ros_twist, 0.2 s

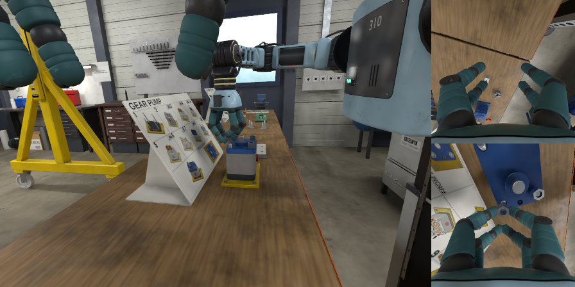R 409 -102 145, 0 0 -100, -95 33 0, 11, tips 18 -13 130, 19 14 130, -19 4 130, -19 -7 130. L 380 376 310, 0 0 -100, -96 -27 0, 57, tips 18 37 131, 19 -36 131, -19 -37 131, -19 37 131. Base. Camera 311 475 294, 21 -94 -27, -98 -21 -5

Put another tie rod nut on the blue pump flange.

right_twist: {linear: {x: 0.000, y: 0.000, z: 0.000}, angular: {x: 0.00, y: 0.00, z: 0.00}}
right_gripper: {position: 0.000}
right_thumb: {thumb_x: 0.000, thumb_y: 0.000, thumb_z: 0.000}
right_index: {index_x: 0.000, index_y: 0.000, index_z: 0.000}
right_middle: {middle_x: 0.000, middle_y: 0.000, middle_z: 0.000}
right_ring: {ring_x: 0.000, ring_y: 0.000, ring_z: 0.000}
left_twist: {linear: {x: 0.000, y: 0.000, z: 0.000}, angular: {x: 0.00, y: 0.00, z: 0.00}}
left_gripper: {position: 0.058}
left_thumb: {thumb_x: 0.000, thumb_y: 0.000, thumb_z: 0.000}
left_index: {index_x: 0.000, index_y: 0.000, index_z: 0.000}
left_middle: {middle_x: 0.000, middle_y: 0.000, middle_z: 0.000}
left_ring: {ring_x: 0.000, ring_y: 0.000, ring_z: 0.000}
cmd_vel: {linear: {x: 0.000, y: 0.000}, angular: {z: 0.00}}
